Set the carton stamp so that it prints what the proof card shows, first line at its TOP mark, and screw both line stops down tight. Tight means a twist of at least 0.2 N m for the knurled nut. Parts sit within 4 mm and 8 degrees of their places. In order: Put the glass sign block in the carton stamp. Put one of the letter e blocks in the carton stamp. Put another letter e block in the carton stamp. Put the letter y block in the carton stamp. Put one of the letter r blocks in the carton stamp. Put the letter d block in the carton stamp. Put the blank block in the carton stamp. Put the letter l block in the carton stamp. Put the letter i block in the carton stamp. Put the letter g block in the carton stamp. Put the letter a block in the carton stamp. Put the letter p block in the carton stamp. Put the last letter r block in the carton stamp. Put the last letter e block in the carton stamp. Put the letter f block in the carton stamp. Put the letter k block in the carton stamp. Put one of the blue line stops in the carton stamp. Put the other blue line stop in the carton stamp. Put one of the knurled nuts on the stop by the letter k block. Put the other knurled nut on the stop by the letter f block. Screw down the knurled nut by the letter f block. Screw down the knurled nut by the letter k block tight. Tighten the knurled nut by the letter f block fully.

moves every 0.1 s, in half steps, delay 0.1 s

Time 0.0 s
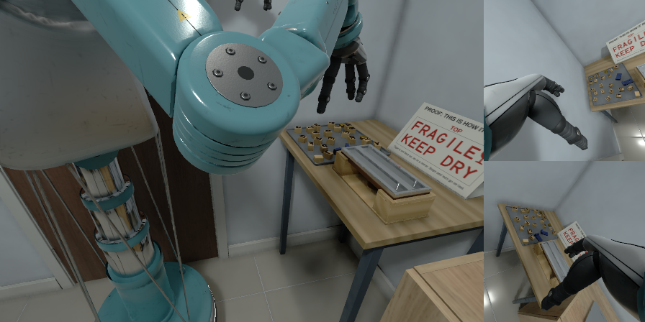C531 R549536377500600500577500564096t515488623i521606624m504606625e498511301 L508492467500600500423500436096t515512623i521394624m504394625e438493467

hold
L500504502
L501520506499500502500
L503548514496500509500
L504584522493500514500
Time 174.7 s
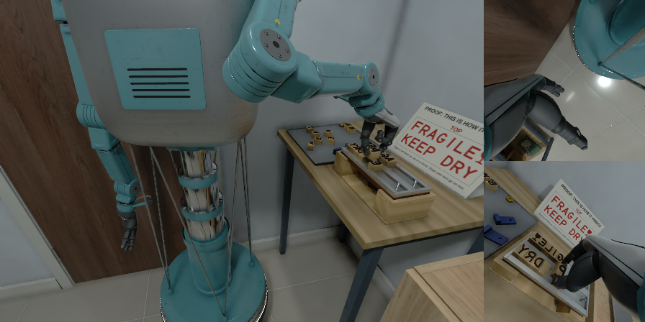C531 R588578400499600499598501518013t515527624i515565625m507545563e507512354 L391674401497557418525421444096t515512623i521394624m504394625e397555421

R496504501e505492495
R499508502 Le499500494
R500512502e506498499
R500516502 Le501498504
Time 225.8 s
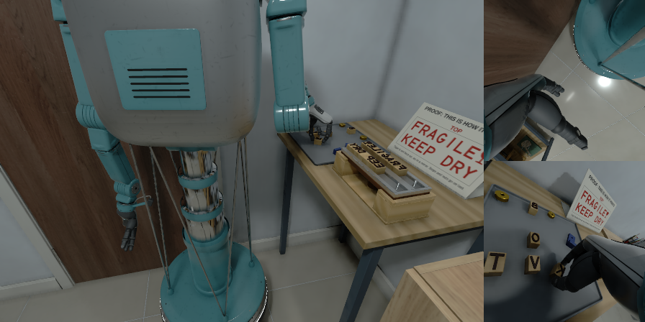C531 R570603468500600500590500456015t515525624i515566626m506543574e531554407 L391674402497557418525421444096t515512623i521394624m504394625e397555420

Rt500507498i501492497m500500499
Rt501512497i502488496m500500497
Rt501514496i502487496
Rt501514496m500500497
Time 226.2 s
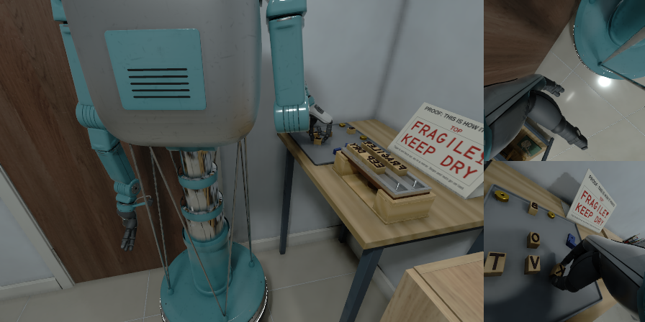C531 R570603468500600500590500456013t515525624i515564625m506544573e531554407 L391674402497557418525421444096t515512623i521394624m504394625e397555420

Rm500500497
Ri502487496m500500497
Rt501513497m500500497
R500498500
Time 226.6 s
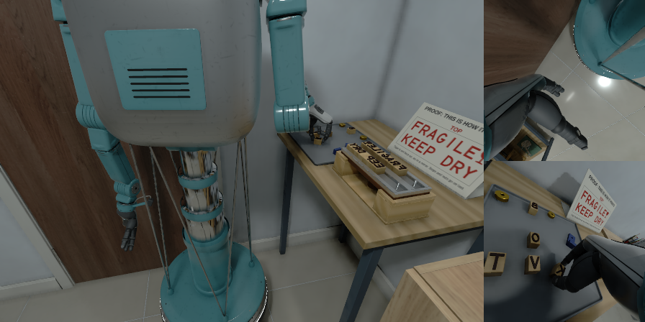C531 R570603468500600500590500456013t515526624i515564625m506544569e531554407 L391674402497557418525421444096t515512623i521394624m504394625e397555420

R500480500m500500497
R501458496
R508442483500494500500e521492478
R518436466500484500500m500500497
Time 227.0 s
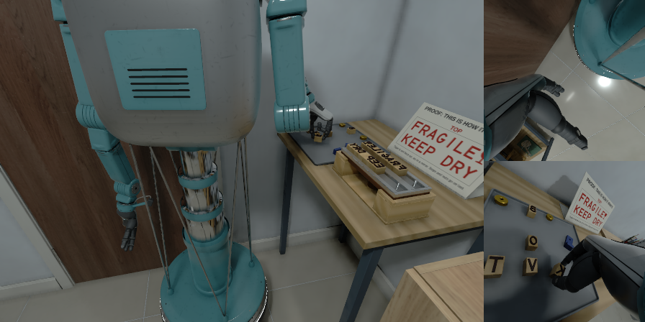C531 R571598467500600500590500456013t515526624i515564625m506544566e532554407 L391674402497557418525421444096t515512623i521394624m504394625e397555420

R528442447500476500500
R534452431498470500500
R537456427498468500500m500501499
R535458427500468500500
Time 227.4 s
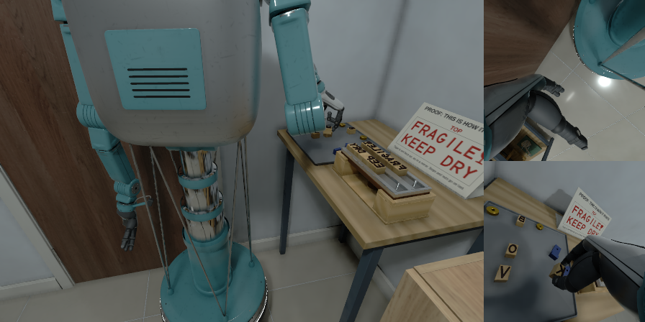C531 R576586457500600500596500471013t515526624i515564625m506544563e538549393 L391674402497557418525421444096t515512623i521394624m504394625e397555420

R535458427500468500500e521426396
R535460427500468500500
R527472421500474500500
R517484415500482500500
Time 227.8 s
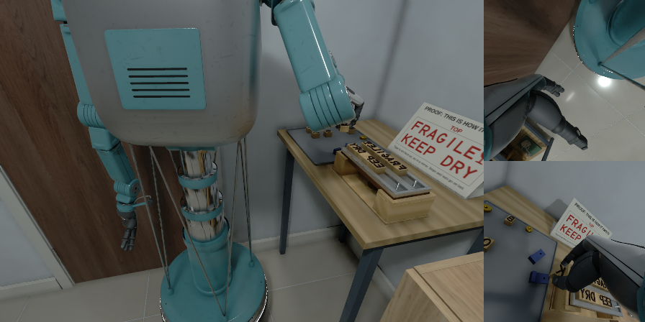C531 R584577441500600500600500494013t515526624i515564625m506545563e542534371 L391674402497557418525421444096t515512623i521394624m504394625e398555421

R511494413500488500500e457410422
R509498413500490500500 Le498500490
R511500413500490500500e424436453
R512500410502490500500e389472479
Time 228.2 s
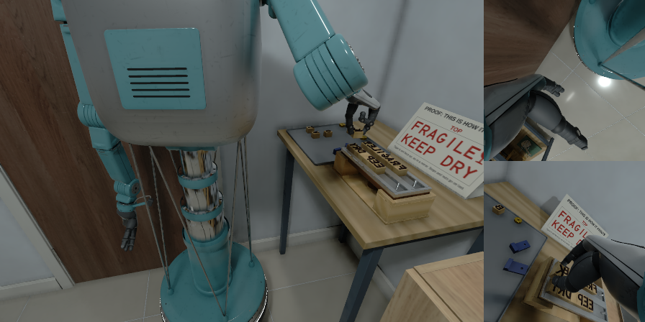C531 R586575423500600500600500506013t515526624i515564625m506545563e534515354 L391674402497557418525421444096t515512623i521394624m504394625e397555421

R510500409501490498500e380490498 Le500500498
R509500407500490498500e396494506
R512498408500490498500e420494510
R512500410500490498500e441494511 Le501500504
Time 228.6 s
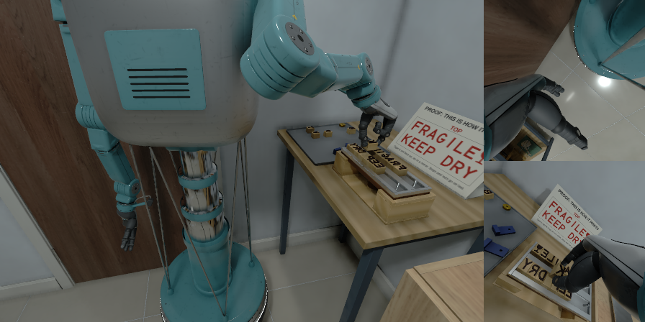C531 R589575404500600500599500513013t515526624i515564625m506545563e512510352 L391674402497557418525421444096t515512623i521394624m504394625e397555419

R508500419500492498500e459494509
R505502433500492500500e473496507 Le501498504
R503510456
R501518479498496500500
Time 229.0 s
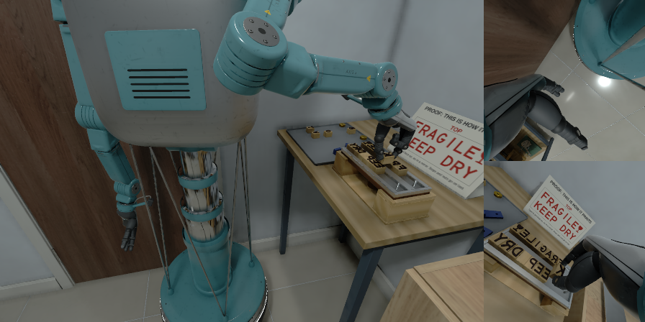C531 R591575387501600501598499520013t515526624i515564625m506545563e502509353 L391674401497557418525421444096t515512623i521394624m504394625e397555419

R499524496
R499524504
R500522508e507508502
R500518508 Le500500498
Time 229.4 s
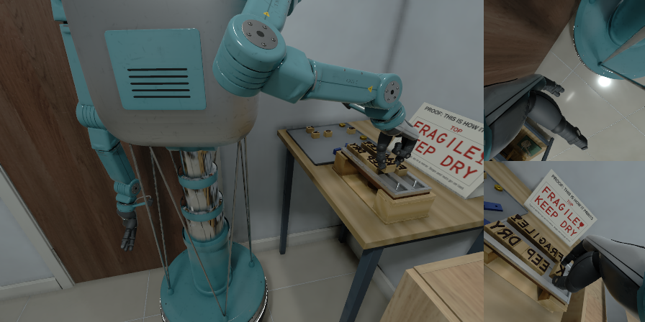C531 R591579384500600500598500521013t515526624i515564625m506545563e502510354 L391674402497557418525421444096t515512623i521394624m504394625e397555420

R499510502
R498504500
hold
hold
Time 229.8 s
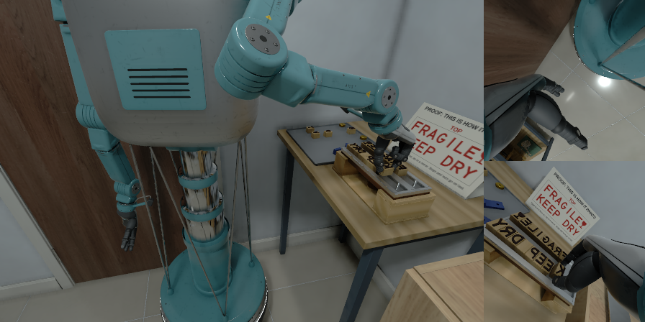C531 R591582385501600500598499521013t515526624i515564625m506545563e503511354 L391674402497557418525421444096t515512623i521394624m504394625e397555420

R498502500e503492495
hold
R498506500
R500508500e505496497
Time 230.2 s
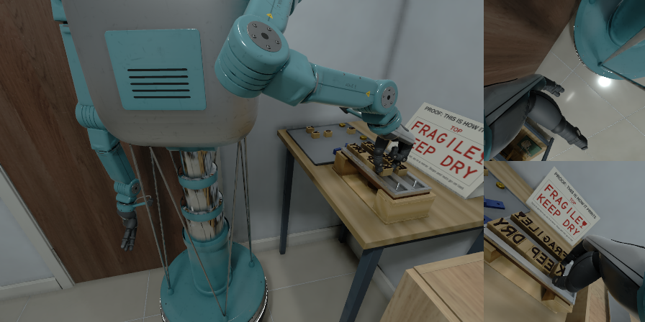C531 R590582385500600500598500521013t515526624i515564625m506545563e503510354 L391674402497557418525421444096t515512623i521394624m504394625e397555419

R500510500
R500510500
R499508502
R499506502
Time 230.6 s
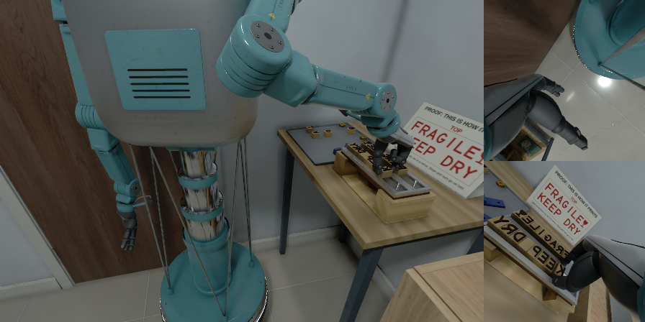C531 R591584385501600500598500521013t515526624i515564625m506545563e504510354 L391674402497557418525421444096t515512623i521394624m504394625e397555419

R499502502e503494497
R499500502
R499500504
hold
